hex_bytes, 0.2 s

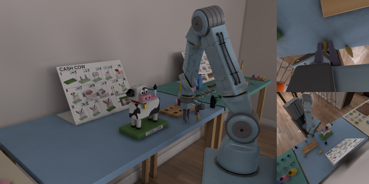R 244 435 1088, 0 100 0, 67 0 75, 13. Base. Camera 461, 0 27 96, 100 -2 0

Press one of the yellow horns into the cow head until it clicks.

800800800800800800E2A800800800
